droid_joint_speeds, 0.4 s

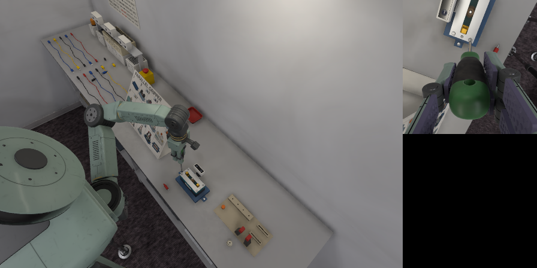R joints -61 110 57 119 55 107 6, 560 -29 248, 0 0 -100, -97 -26 0, 30. Torso joints 611. Base. Camera 232 -424 1094, 45 39 -81, 68 -73 3

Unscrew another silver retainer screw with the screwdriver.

[0.00, -0.01, 0.00, 0.01, 0.01, 0.00, 1.98, 1.00, 0.002, 0.000, 0.000, 0.000]
